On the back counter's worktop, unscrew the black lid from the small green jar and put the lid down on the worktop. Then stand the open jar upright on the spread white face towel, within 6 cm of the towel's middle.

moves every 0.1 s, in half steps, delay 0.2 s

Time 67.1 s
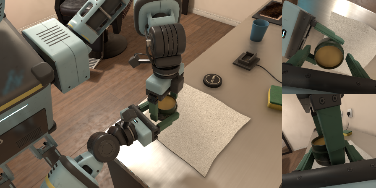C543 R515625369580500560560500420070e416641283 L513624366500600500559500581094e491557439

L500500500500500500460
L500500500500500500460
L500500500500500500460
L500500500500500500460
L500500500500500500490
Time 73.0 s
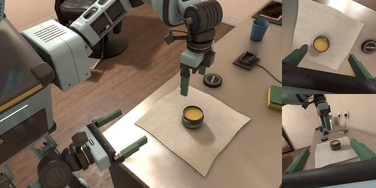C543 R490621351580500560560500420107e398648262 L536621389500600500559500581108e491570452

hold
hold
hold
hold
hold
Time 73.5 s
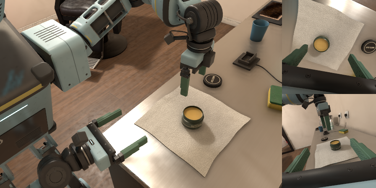C543 R490621351580500560560500420107e398648262 L536621389500600500559500581108e491570452

done
